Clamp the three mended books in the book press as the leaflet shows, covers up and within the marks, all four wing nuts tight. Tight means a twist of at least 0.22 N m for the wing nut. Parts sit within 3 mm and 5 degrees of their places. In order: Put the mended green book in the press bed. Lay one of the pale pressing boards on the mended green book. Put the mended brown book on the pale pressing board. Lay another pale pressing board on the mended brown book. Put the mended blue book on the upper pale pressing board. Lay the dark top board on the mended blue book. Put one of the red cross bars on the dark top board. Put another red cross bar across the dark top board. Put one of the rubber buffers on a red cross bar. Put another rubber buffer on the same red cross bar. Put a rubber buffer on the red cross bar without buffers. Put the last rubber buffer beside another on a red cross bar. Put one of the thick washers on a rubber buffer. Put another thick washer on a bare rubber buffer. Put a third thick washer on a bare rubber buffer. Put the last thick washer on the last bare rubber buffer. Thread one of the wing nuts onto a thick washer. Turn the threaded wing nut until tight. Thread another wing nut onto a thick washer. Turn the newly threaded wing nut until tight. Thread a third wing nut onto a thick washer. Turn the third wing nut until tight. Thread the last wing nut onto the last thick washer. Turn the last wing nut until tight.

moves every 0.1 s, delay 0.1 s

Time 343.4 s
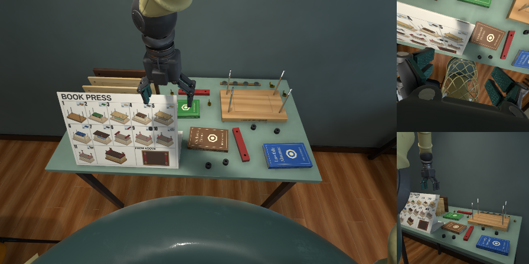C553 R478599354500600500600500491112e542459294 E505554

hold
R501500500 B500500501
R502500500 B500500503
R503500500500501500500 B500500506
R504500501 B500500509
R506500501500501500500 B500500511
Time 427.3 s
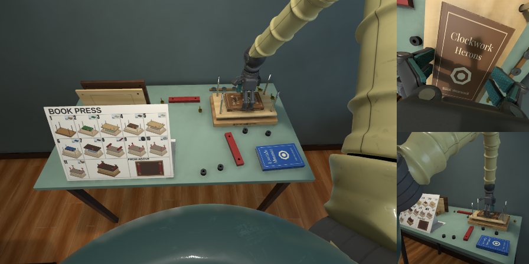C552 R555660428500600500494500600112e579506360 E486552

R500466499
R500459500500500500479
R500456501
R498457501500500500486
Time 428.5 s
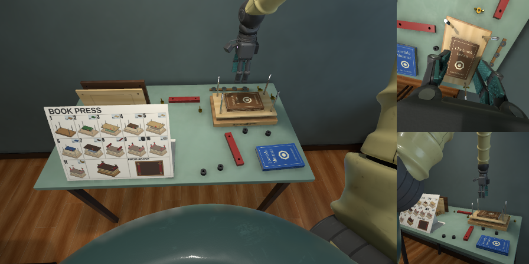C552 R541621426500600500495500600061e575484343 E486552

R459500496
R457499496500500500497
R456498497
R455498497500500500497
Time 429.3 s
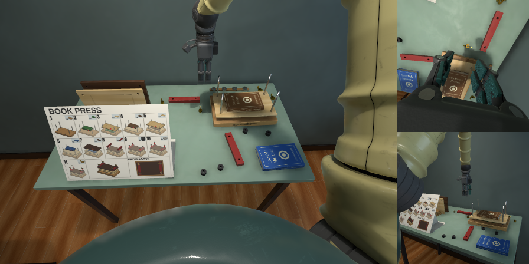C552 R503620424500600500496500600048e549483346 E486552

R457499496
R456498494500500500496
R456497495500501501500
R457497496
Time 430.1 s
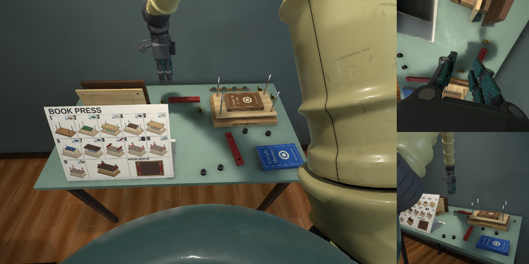C552 R464618421501600500497501600036e523488345 E486552

R459499497
R459499497
R457501498
R455502499
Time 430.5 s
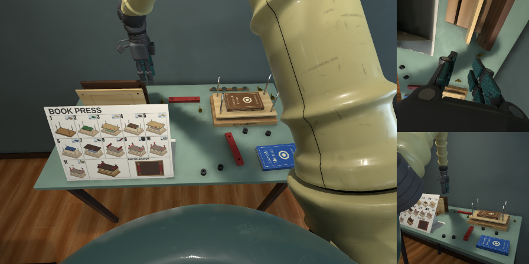C552 R445618419500600499497501600036e511493345 E486552

R455502499
R456502499
R458502499
R459503498
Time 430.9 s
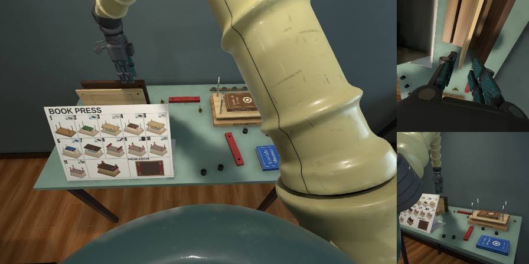C552 R425619419501600499497501600036e498501345 E486552

R458503499e478523503
R458504500e483528508
R470512500e491527511
R483519500e497522512
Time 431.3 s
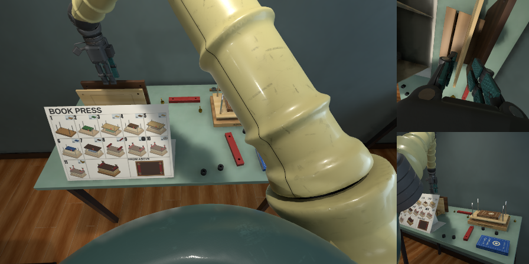C552 R407620419501600499497501600036e488512347 E486552

R493519500501501501500e499515509
R498517500
R499510500
R500502500
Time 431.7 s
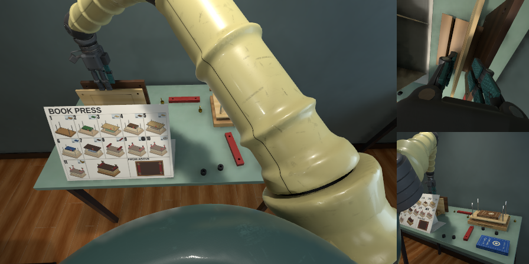C552 R402628419500600500498500600036e486519350 E486552

hold
hold
hold
hold
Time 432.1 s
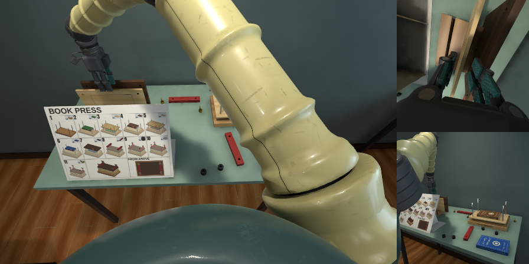C552 R402629419500600500498500600036e486519350 E486552

R500506500
R499511500
R499514500500499500500
R499513500
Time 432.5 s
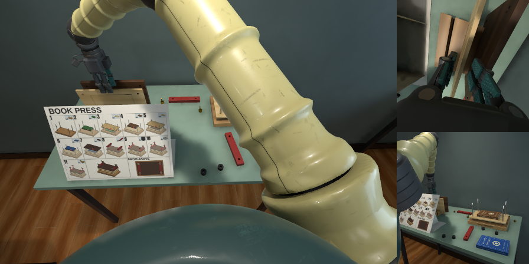C552 R401632419500600500498500600036e486521351 E486552

R499513500
R499512500
R500508500
R500503500
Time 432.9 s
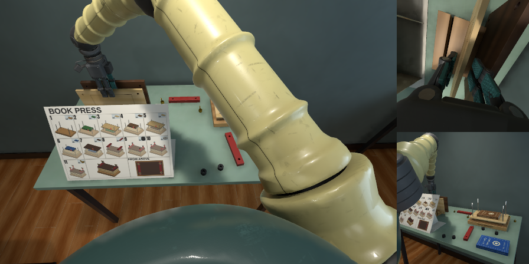C552 R401638419500600500497500600036e485524352 E486552

hold
R500499499500500500464
hold
hold
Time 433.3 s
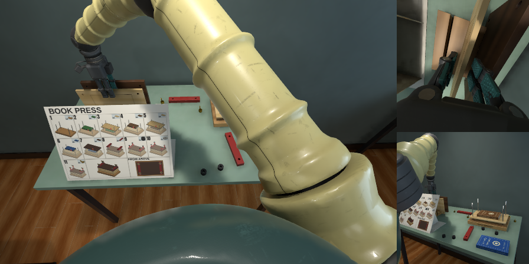C552 R401638419500600500497500600028e485525352 E486552

hold
R500500500
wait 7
R500501500
hold
hold
R500492501
R500482501
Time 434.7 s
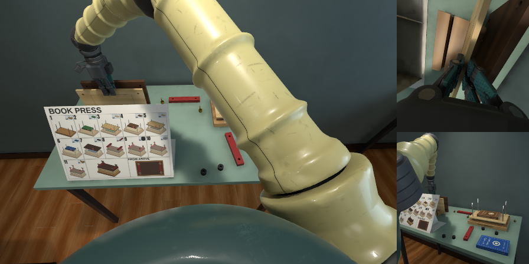C552 R401638419500600500497500600009e485525352 E486552

R501469501
R502460500
R504457501
R507459501
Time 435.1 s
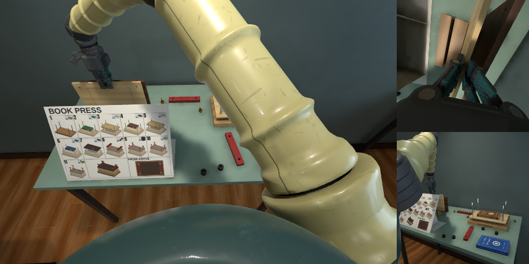C552 R402626419500600500497500600009e487518350 E486552

R511462501
R514463500
R517463499
R519464498
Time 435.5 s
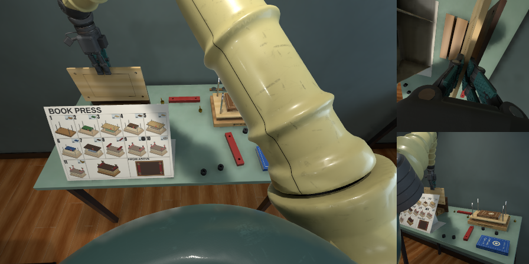C552 R406609419500600500497500600009e492508347 E486552

R521467498
R523470499501499501500
R526474498502499502500
R529476498503500502500
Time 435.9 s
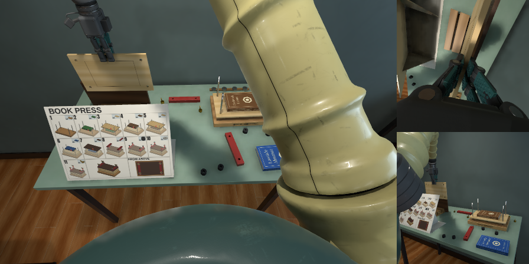C552 R415595419499600501497499600009e501497344 E486552

R531480496503499503500e534474493
R533485496504499504500
R536487495505499504500
R538487494505499504500
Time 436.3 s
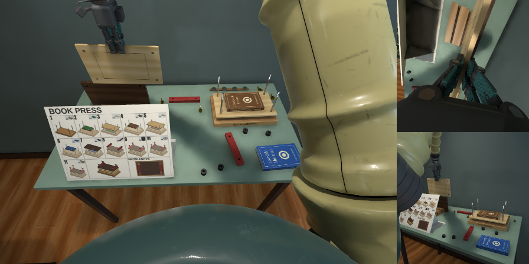C552 R429587418494600507496493600009e516485339 E486552

R537488493504499504500
R536490494505498504500
R538491496506498504500
R540491497506499504500
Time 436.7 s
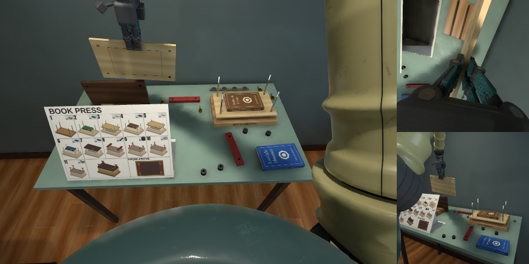C552 R445583415487598515494484599009e532474333 E486552

R540491499506499505500
R540492502508498505500
R539494505509498505500
R539496506509498505500
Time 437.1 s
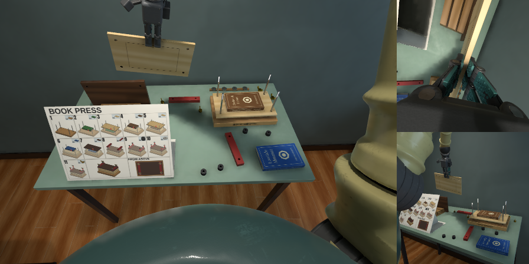C552 R463580415478594525494473596009e550467326 E486552

R538496506510498505500
R538497505510499505500
R538497505510499505500
R537498505510498505500
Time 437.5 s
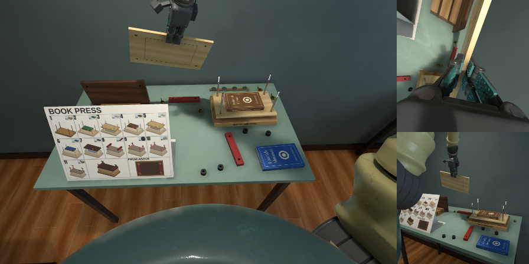C552 R480578418470587538494458591009e565464320 E486552

R538501505511498504500
R539504504512499503500
R537506503513499503500
R535507503513498502500
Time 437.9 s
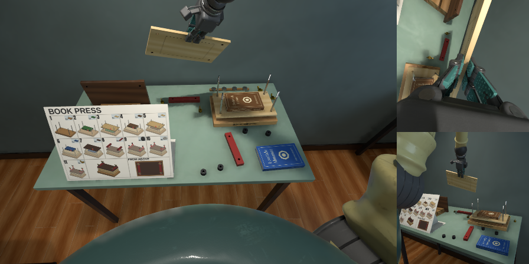C552 R497579421463577552495443582009e575462314 E486552

R535508503513499502500
R536508503513500502500
R532510500513501501500
R529512498513502500500
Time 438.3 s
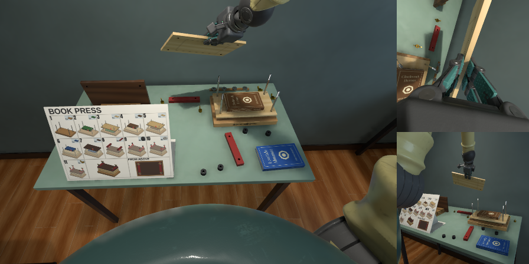C552 R513583422458563565496427568009e571459309 E486552

R527515499513503499500
R526517499513503498500
R526519497513504498500
R525519494514505499500
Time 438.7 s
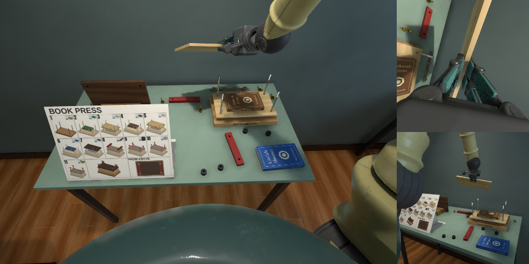C552 R526589422461549578497415553009e555459313 E486552

R524519494514506498500
R523520494513506498500e486522532
R521521494512506499500
R521522493512506499500
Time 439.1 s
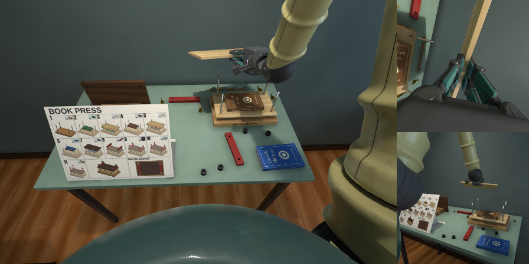C552 R537598419468533589498406534009e544467325 E486552

R520523490512507499500
R519525488512508499500
R519526486511508500500
R519526486511508500500e511542541
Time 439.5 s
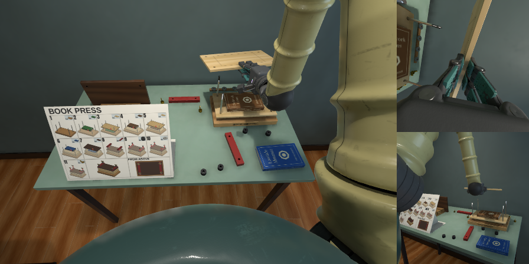C552 R546608415479517596499401517009e543480342 E486552

R519525487511508500500e513545539
R518525488511508500500e513546536
R512526492508505500500e510543530
R507526496504503500500e506537524
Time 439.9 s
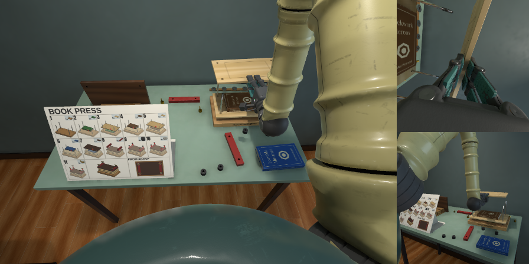C552 R555619409492501600500400501009e547499358 E486552

R502522498e503528517
R499516499
R499507499
R499501499
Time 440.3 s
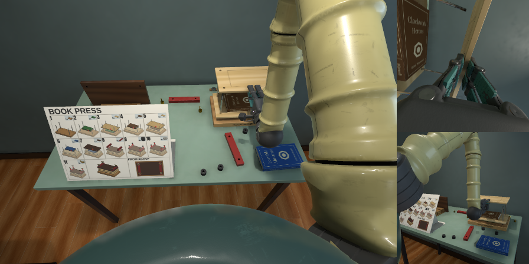C552 R557630408494498600500400498009e549512366 E486552

hold
hold
R500499500502500500500
hold
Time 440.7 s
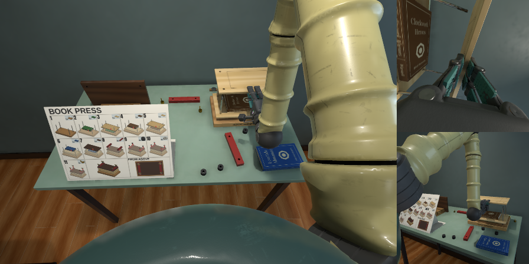C552 R556630408494498600500400498009e549512367 E486552

hold
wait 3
R499498500
hold
hold
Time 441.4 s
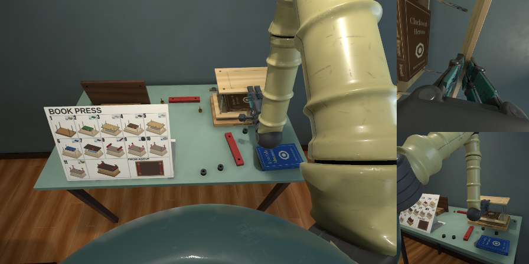C552 R556630408494497600500400497009e549513367 E486552

hold
R499501500
R498503500
R498504500
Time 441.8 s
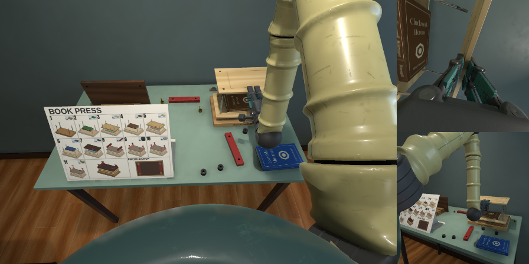C552 R556630409494497600500400497009e549513367 E486552

R498504499500499500500
R499503499
R500503499
hold
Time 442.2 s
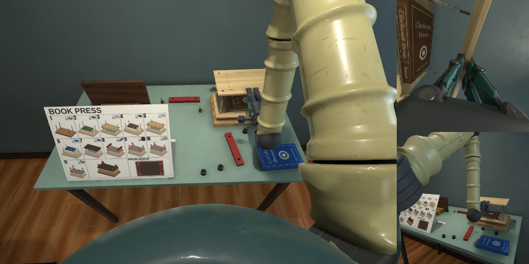C552 R556632408493498600500400498009e548515368 E486552

hold
hold
hold
R499500500
R500502500501501499500
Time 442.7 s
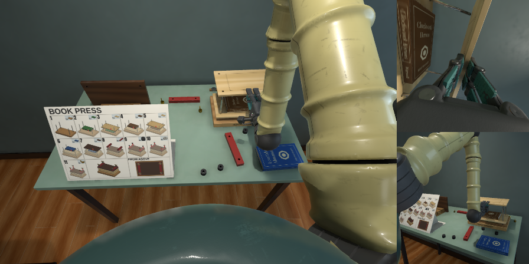C552 R556633408493498600500400498009e548516368 E486552

R500502500
R499502499501500500500
R499502499
R499501499
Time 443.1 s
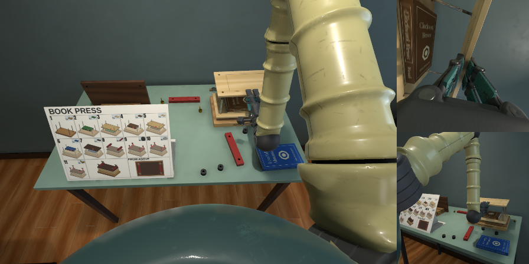C552 R556634408494498600500400498009e548517369 E486552

R499501499
R499502499
hold
R499500500
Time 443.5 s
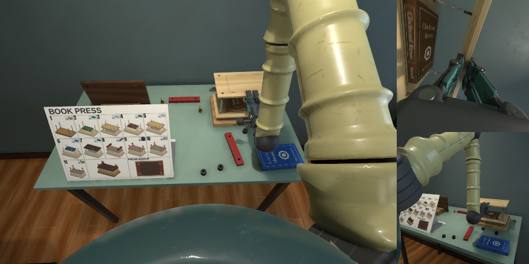C552 R556635408494498600500400498009e548518370 E486552

hold
hold
R499502500
R499506500
R499511500
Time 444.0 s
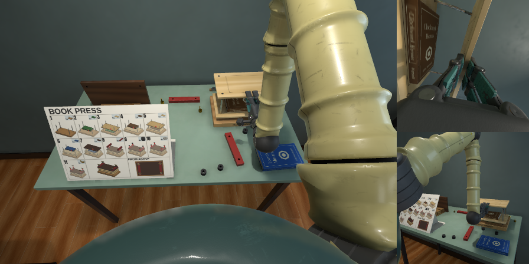C552 R556636408494498600500400498009e548519370 E486552

R500513500e503514506
R500514500500500500500e504513506
R499514500
R499514500500500500500
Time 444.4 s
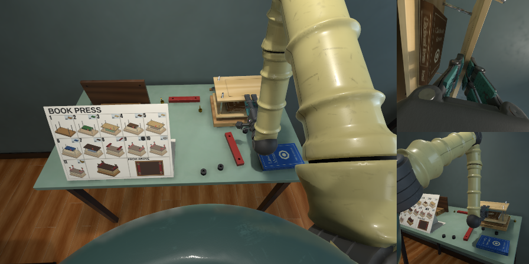C552 R556642409494497600500400497009e549524372 E486552

R498520500
R499526500
R499532500493500499500
R500497505502500500500
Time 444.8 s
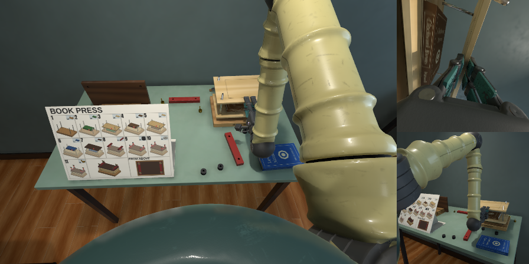C551 R556647409494496600500400496009e549531376 E486552

hold
hold
hold
hold
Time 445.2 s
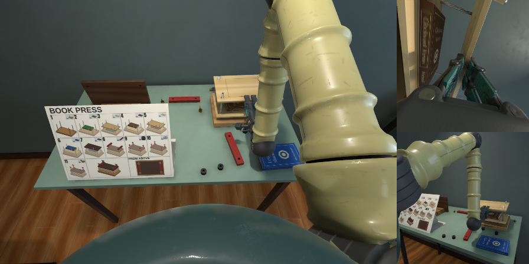C551 R556642410494492600500400492009e548530375 E486552

R500498502500500500500
R500495502499500500500
R500494502499500500500
R500495502499500500500
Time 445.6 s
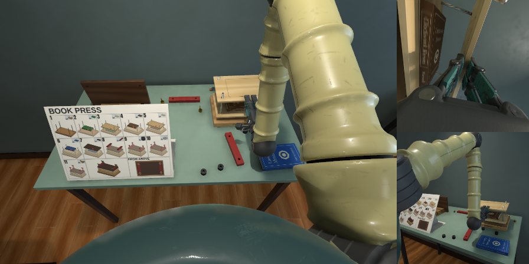C552 R556642409494494600501400494009e548528374 E486552

R499495503499500500500
R499495503499500500500
hold
R500497502
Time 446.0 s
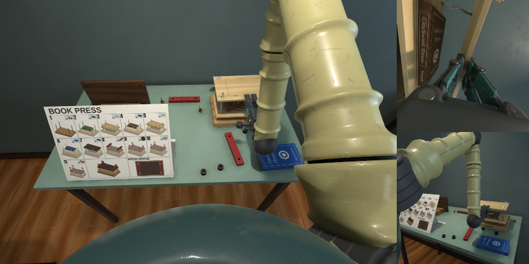C552 R556641409494498600500400498009e548525373 E486552

hold
hold
R500499502500500500500
R501501501
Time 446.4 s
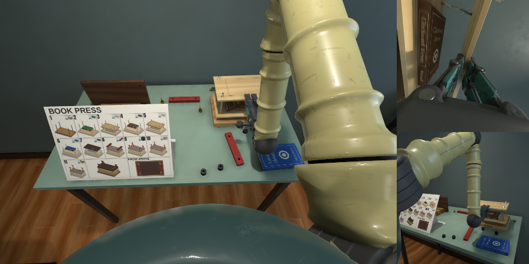C552 R556641409494498600500400498009e548524372 E486552

R501502501500500500500e503500501
R500503501e503500501
R500503501500500500500e501501501
R500504501499500500500e500501501
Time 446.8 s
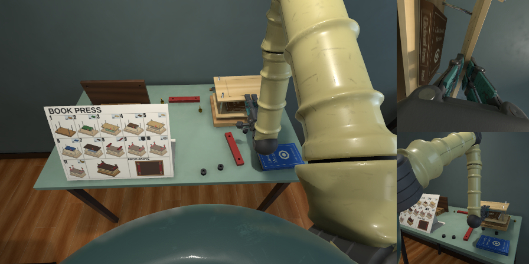C551 R556641409494498600500400498009e548524373 E486552

R500506501e500502502
R501508501e500503503
R501508501498500500500e500503502
Re500502501
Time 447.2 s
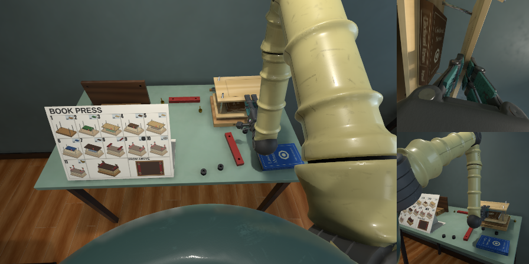C551 R556642410494498600500400498009e548526374 E486552

hold
hold
hold
R501504501
R501500500
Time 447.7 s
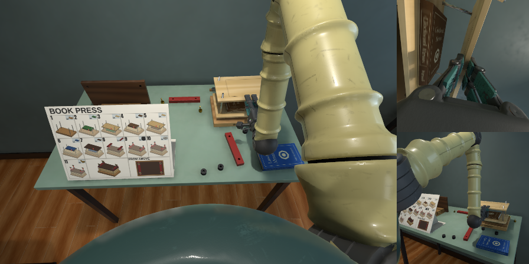C551 R556642410494498600500400498009e549525373 E486552

R501497501
R501494501
R500494501
hold
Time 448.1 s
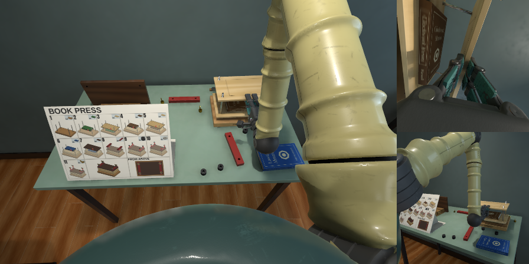C552 R556640409494501600500400501009e548522372 E486552

hold
hold
R499500500
hold
R499501500
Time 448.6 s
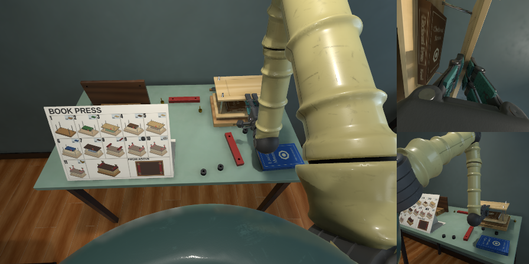C552 R556641409494501600500400501009e548522371 E486552

R499501500
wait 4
R500499499
R500500499
R500501499
